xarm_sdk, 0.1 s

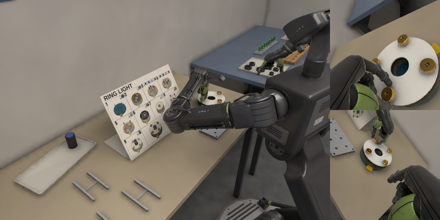R 328 -230 1040, 0 2 -100, 71 71 1, 72, tips 15 -12 123, 15 105 124, 7 44 75, -10 40 67, -21 39 59. L 501 54 907, 0 0 -100, -69 72 0, 12, tips 6 -29 125, 24 -67 125, 7 -44 72, -10 -41 64, -21 -40 57. Base. Camera -379 850 1614, 71 -44 -55, -54 -84 -2
right.set_servo_cartesian([328.3, -230.4, 1039.9, 179.4, -0.8, 135.0])
right.set_gripper_position(634)
right.move_thumb(15.3, -12.0, 123.0)
right.move_index(14.9, 105.4, 123.6)
right.move_middle(6.6, 43.7, 74.9)
right.move_ring(-10.3, 39.9, 66.5)
right.move_little(-21.1, 38.7, 59.3)
left.set_servo_cartesian([501.4, 54.3, 906.9, -179.8, -0.1, -136.0])
left.set_gripper_position(104)
left.move_thumb(6.1, -28.5, 124.8)
left.move_index(24.1, -66.5, 125.3)
left.move_middle(6.5, -44.0, 71.7)
left.move_ring(-10.2, -40.8, 63.7)
left.move_little(-21.3, -40.1, 57.3)
base.move(0.0, 0.0, 0.0)

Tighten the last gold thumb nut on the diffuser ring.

right.set_servo_cartesian([328.2, -230.5, 1040.1, 179.5, -0.7, 135.0])
right.set_gripper_position(635)
right.move_thumb(15.8, -12.1, 122.9)
right.move_index(14.7, 105.7, 124.2)
right.move_middle(6.6, 43.7, 74.8)
right.move_ring(-10.4, 39.9, 66.5)
right.move_little(-20.9, 38.7, 59.3)
left.set_servo_cartesian([501.6, 54.4, 906.8, -179.8, -0.1, -136.0])
left.set_gripper_position(128)
left.move_thumb(17.1, -27.5, 123.8)
left.move_index(15.1, -67.5, 125.3)
left.move_middle(6.5, -44.0, 71.4)
left.move_ring(-10.2, -40.8, 63.4)
left.move_little(-21.1, -40.1, 57.3)
base.move(-0.1, 0.1, 0.0)
